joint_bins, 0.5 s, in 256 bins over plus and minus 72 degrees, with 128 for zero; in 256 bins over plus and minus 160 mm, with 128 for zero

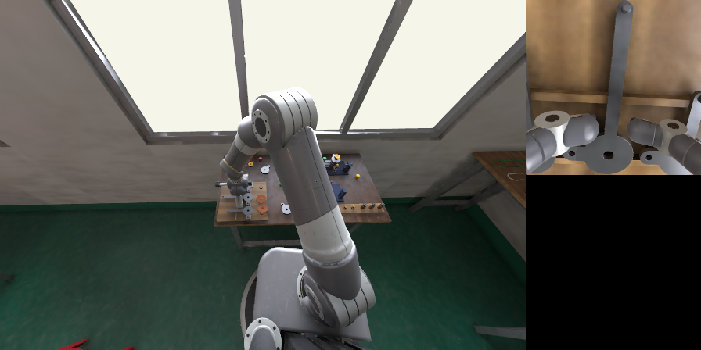R joints -31 41 11 111 -26 32 39, 454 325 785, 4 0 -100, 99 14 4, 23, tips 0 -25 158, 30 122 159, 0 22 160, -30 125 157. Torso joints 735. Base. Camera 13 164 1595, 59 6 -81, 10 -100 0

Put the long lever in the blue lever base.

129 130 129 127 128 126 127 40 128 128 128 128 129 127 128 128 128 128 128 128 128 128 128 128
